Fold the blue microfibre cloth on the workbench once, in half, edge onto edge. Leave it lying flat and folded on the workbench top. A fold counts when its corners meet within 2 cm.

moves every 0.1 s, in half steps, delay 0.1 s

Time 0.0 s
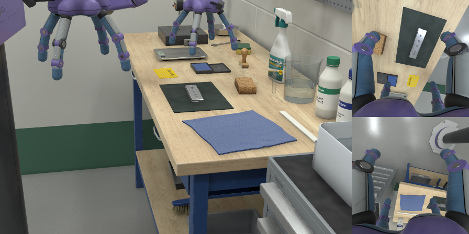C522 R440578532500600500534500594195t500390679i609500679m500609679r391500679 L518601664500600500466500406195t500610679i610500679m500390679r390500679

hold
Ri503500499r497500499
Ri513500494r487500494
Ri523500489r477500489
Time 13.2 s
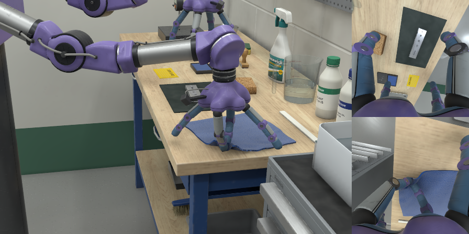C522 R528642553505600498539500592001t500492679i641500661m500514679r359500661 L518601664500600500466500406195t500610679i610500679m500390679r390500679

Ri492500506m500470480r508500506
Ri492500505r508500505
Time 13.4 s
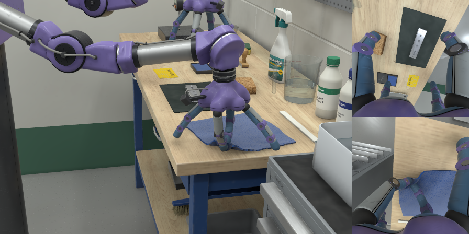C522 R528642553505600498539500592001t500492679i636500665m500513679r364500665 L518601664500600500466500406195t500610679i610500679m500390679r390500679

Ri492500505r508500505
Ri492500505r508500505
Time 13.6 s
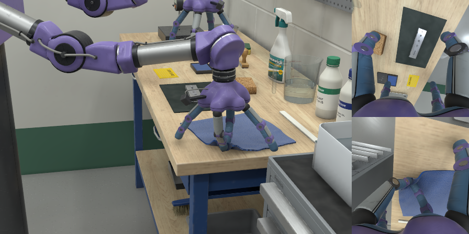C522 R528642553505600498539500592001t500492679i631500668m500513679r369500668 L518601664500600500466500406195t500610679i610500679m500390679r390500679

Ri492500504r508500504
Ri492500504r508500504
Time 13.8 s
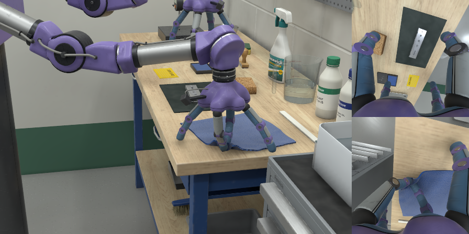C522 R528642553505600498539500592001t500492679i626500671m500513679r374500671 L518601664500600500466500406195t500610679i610500679m500390679r390500679

Ri493500504r507500504
hold
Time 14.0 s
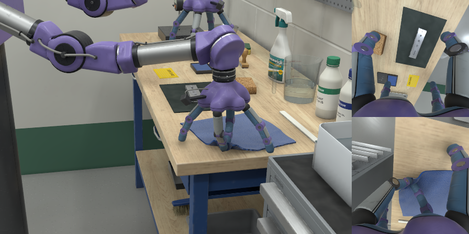C522 R528642553505600498539500592001t500492679i620500674m500513679r380500674 L518601664500600500466500406195t500610679i610500679m500390679r390500679

Ri495500503r505500503
hold
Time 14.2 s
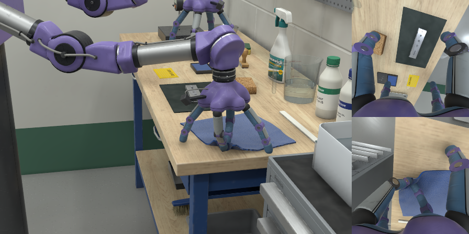C522 R528642553505600498539500592001t500493679i619500675m500513679r381500676 L518601664500600500466500406195t500610679i610500679m500390679r390500679

hold
hold
hold
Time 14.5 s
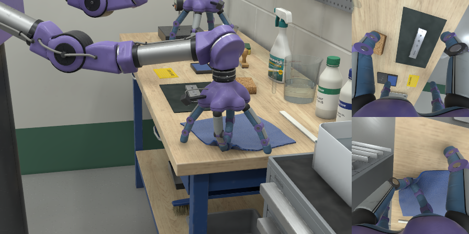C522 R528642553505600498539500592001t500493679i617500677m500513679r384500677 L518601664500600500466500406195t500610679i610500679m500390679r390500679

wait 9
R507492522507510495500
R514478546516520488500
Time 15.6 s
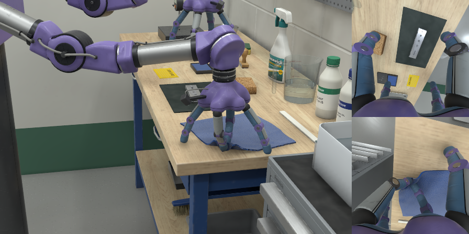C522 R528642553505600498539500592001t500493679i616500677m500513679r384500677 L518601664500600500466500406195t500610679i610500679m500390679r390500679

R523464567518524483500
R528458576520524483500
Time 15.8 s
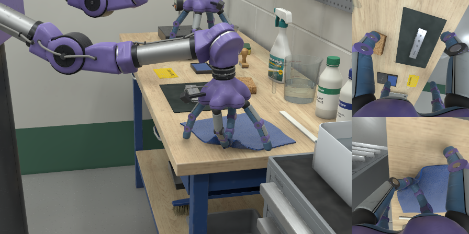C522 R530640557509600502545494589001t500493679i616500677m500513679r384500677 L518601664500600500466500406195t500610679i610500679m500390679r390500679

R534456581519524485500
R542458579519524485500
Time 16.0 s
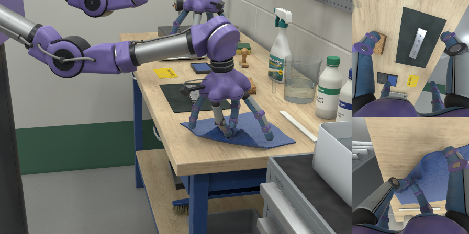C522 R533635565516598508552485584001t500493679i616500677m500513679r384500677 L518601664500600500466500406195t500610679i610500679m500390679r390500679

R557460568519524485500
R570462551520524483500
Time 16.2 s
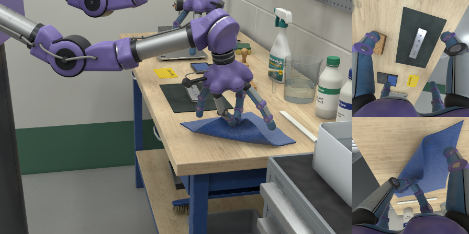C522 R537631574522597513558476578001t500493679i616500677m501513679r384500677 L518601664500600500466500406195t500610679i610500679m500390679r390500679

R575472521517522484500
R572482497515518485500
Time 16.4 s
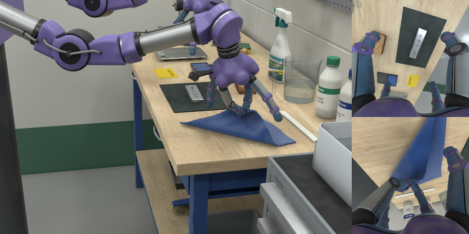C522 R545627580528594517564468570001t500493679i616500677m501513679r384500677 L518601664500600500466500406195t500610679i610500679m500390679r390500679

R566492478514516487500
R549504467511516488500
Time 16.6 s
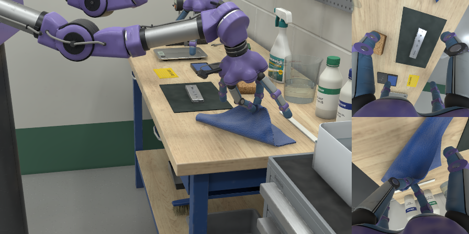C522 R552625581534592520566461564001t500493679i616500677m501513679r384500677 L518601664500600500466500406195t500610679i610500679m500390679r390500679

R537514461510516490500
R531524458510516490500
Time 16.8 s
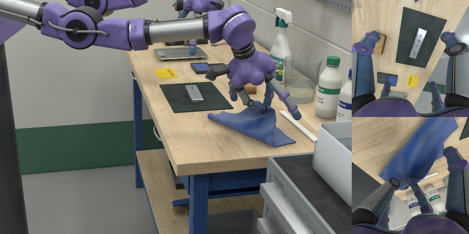C522 R558625578539589523568456558001t500493679i616500677m501513679r384500677 L518601664500600500466500406195t500610679i610500679m500390679r390500679

R525534457512518486500
R513554459516522483500
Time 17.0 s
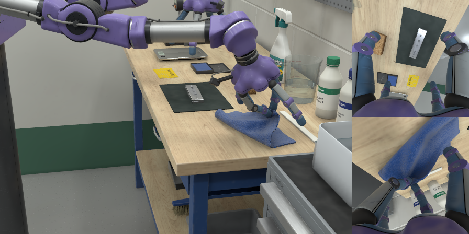C522 R561627574543587524570451552001t500493679i616500677m501513679r384500677 L518601664500600500466500406195t500610679i610500679m500390679r390500679

R503562468517524482500
R498554483517524482500
